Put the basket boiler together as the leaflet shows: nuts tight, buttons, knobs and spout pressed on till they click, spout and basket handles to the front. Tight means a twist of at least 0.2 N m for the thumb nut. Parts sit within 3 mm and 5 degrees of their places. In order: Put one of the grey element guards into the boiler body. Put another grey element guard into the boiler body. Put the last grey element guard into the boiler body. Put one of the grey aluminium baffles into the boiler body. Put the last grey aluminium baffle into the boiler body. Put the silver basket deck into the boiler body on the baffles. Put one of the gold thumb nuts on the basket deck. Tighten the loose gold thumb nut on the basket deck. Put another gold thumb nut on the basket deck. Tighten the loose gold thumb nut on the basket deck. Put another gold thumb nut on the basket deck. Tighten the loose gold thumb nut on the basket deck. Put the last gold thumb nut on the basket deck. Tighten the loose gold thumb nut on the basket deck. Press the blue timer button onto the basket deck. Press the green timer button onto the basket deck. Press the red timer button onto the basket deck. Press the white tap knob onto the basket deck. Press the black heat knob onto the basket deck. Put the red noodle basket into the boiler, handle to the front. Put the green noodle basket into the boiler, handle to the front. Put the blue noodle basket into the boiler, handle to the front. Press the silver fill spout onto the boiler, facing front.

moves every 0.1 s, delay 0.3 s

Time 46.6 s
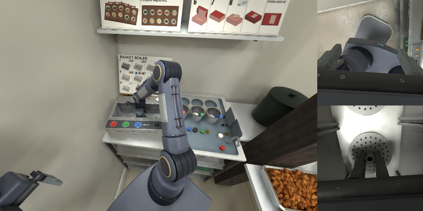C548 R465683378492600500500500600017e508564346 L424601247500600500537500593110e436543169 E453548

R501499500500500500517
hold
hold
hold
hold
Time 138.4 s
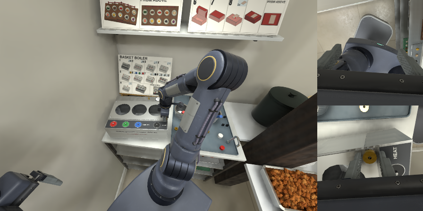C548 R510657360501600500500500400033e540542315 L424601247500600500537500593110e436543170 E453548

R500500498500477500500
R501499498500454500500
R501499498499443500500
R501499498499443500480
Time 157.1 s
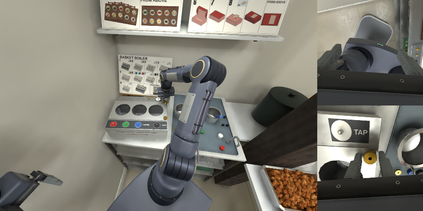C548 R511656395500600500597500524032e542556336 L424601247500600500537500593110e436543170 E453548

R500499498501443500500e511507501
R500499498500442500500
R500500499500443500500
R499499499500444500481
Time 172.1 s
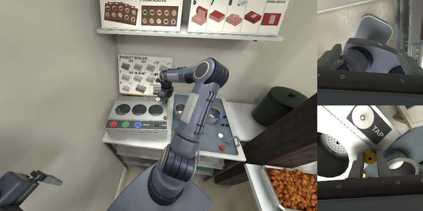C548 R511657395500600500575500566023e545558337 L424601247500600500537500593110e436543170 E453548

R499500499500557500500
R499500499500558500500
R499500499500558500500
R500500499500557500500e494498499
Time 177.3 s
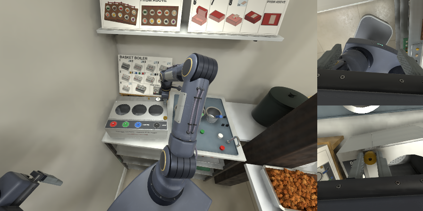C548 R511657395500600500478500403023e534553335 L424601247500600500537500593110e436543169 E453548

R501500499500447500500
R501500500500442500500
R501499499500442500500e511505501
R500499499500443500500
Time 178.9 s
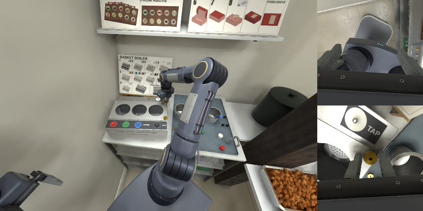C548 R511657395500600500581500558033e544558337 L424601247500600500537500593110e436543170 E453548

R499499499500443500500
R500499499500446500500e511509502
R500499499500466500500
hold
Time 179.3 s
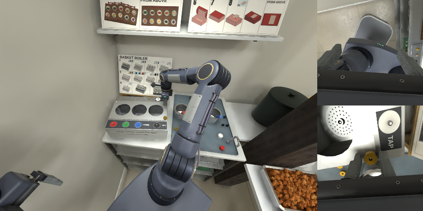C548 R511657395500600500500500600033e549561338 L424601247500600500537500593110e436543170 E453548

R500499498500498500500
hold
hold
hold
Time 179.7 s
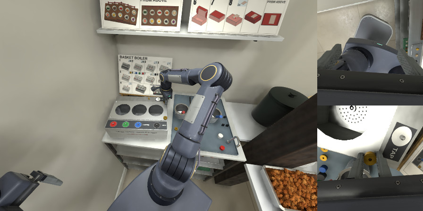C548 R511657395500600500461500592023e552563338 L424601247500600500537500593110e436543169 E453548

R500500498500524500500
R500500498500547500500
R501500498500557500500
R501500498500556500500e492494498
R501500498500558500500
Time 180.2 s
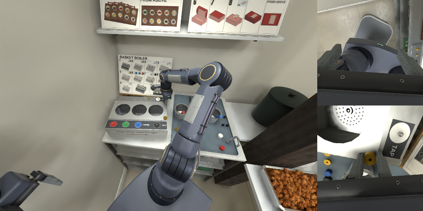C548 R511657395500600500482500598023e551563338 L424601247500600500537500593110e436543169 E453548

R501500498500557500500
R501500498500557500500
R500500498500558500500
R500500498500558500500e492496499
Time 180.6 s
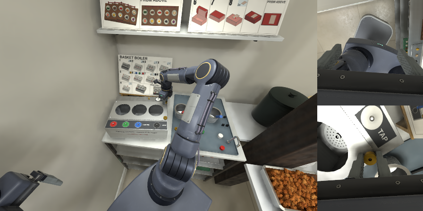C548 R511657395500600500560500580023e547560337 L424601247500600500537500593110e436543169 E453548

R500500497500557500500
R500500497500558500500
R500499497500558500500
R500500497500558500500
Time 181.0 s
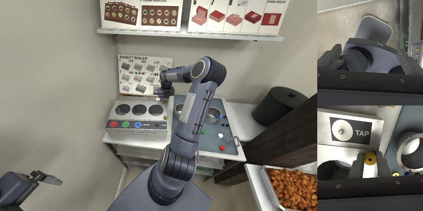C548 R511657395500600500598500520023e543557337 L424601247500600500537500593110e436543169 E453548

R499500497500557500500e493497500
R499500498500558500500
R499499498500558500500
R499499498500557501500
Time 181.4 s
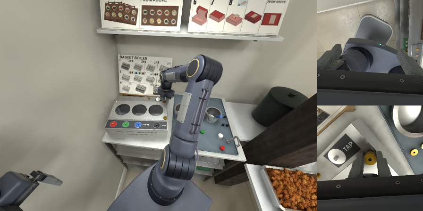C548 R511657395500600500574500433023e538555336 L424601247500600500537500593110e436543169 E453548

R499499498500558501514
R499499498500557500510
R499499498500549500500e494499500
R500499499500512500500
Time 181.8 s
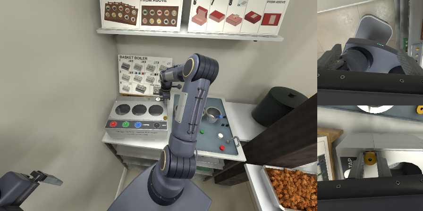C548 R511657395500600500499500400023e535554335 L424601247500600500537500593110e436543169 E453548

R501499500500468500500
R501499499500447500500
R500499499500442501500
R500498499500442500500
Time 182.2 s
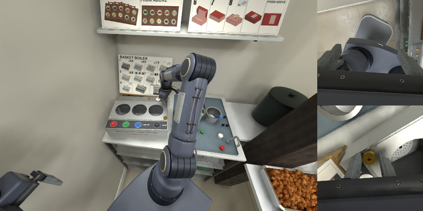C548 R511657395500600500454500411033e533553335 L424601247500600500537500593110e436543170 E453548

R500498499500442500500e512504501
R501499498500444500500
R502500499500443500500
R500499499500443500500
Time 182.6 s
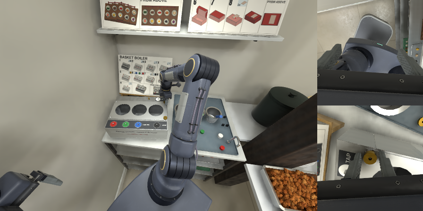C548 R511657395500600500542500409033e536554335 L424601247500600500537500593110e436543169 E453548

R500498499500442500500
R500499499500442500500e511506502
R501500499500443500500
R501499499500443500500
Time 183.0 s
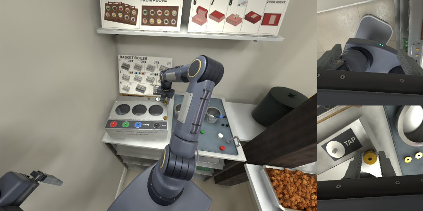C548 R511657395500600500591500459033e540556336 L424601247500600500537500593110e436543170 E453548

R500499499500442500500
R500499498500442500500
R500499499500442500500e512507502
R500499499500443500500
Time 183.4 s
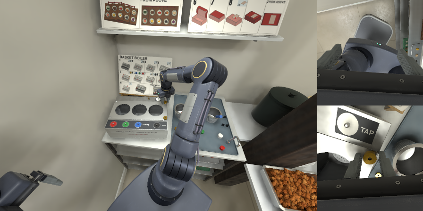C548 R511657395500600500587500550033e544558337 L424601247500600500537500593110e436543169 E453548

R501499499500443500480
R500498499500443500500
R500498499500450500500e511508501
R501499499500489500500
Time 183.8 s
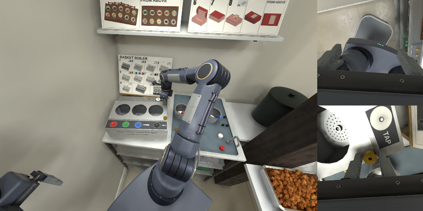C548 R511657395500600500521500598033e548560337 L424601247500600500537500593110e436543169 E453548

R501500499500531500500
R501500499500553500500
R500500499500557500500
R500500499500557500500
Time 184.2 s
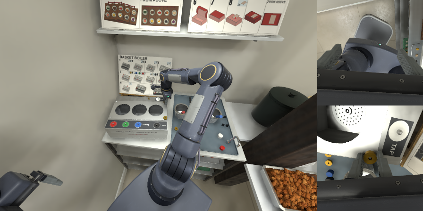C548 R511657395500600500482500598025e551563338 L424601247500600500537500593110e436543169 E453548

R500500499500558500500e492494498
R500500499500558500500
R501500499500557500500
R501500499500558500500
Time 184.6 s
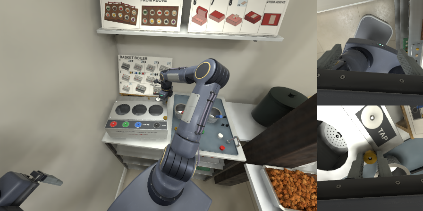C548 R511657395500600500560500580025e547559337 L424601247500600500537500593110e436543170 E453548

R501500499500556500500
R501500499500557500500e493497499
R501499499500557500500
R501499498500558500500
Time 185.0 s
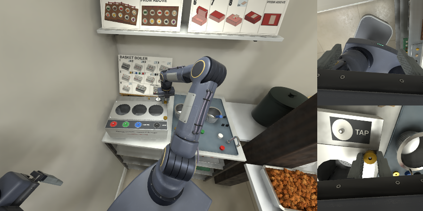C548 R511657395500600500600500509025e543557336 L424601247500600500537500593110e436543170 E453548

R501499498500557500500
R501499498500557500500
R501499498500556500500e493498500
R501499498499557500500
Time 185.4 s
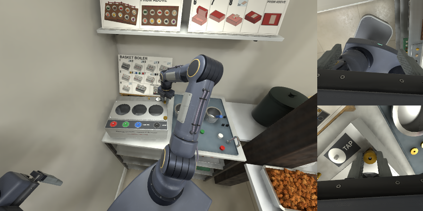C548 R511657395500600500573500431024e539555335 L424601247500600500537500593110e436543169 E453548

R501499499500480500500
hold
hold
hold
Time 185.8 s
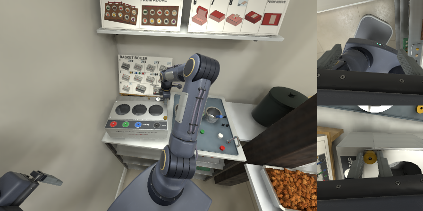C548 R511657395500600500508500400025e535553335 L424601247500600500537500593110e436543169 E453548

hold
R499499498500523500500
R499499498500546500515
R500499499500500500509
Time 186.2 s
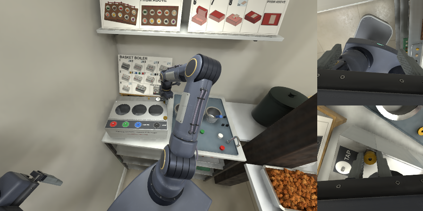C548 R511657395499600500547501412023e537554335 L424601247500600500537500593110e436543169 E453548

hold
hold
hold
hold
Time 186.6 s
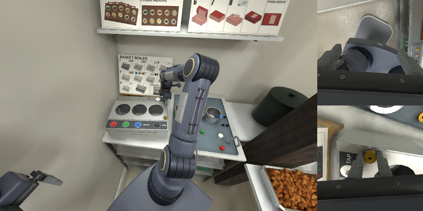C548 R511657395500600500525500403025e535553335 L424601247500600500537500593110e436543169 E453548

R500499499500500500467
hold
hold
hold
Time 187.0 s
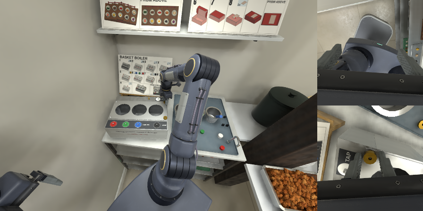C548 R511656395500600500537500407026e536554335 L424601247500600500537500593110e436543170 E453548

hold
hold
R500499499500505500500
R500499499500510500500
R500499499500500500500
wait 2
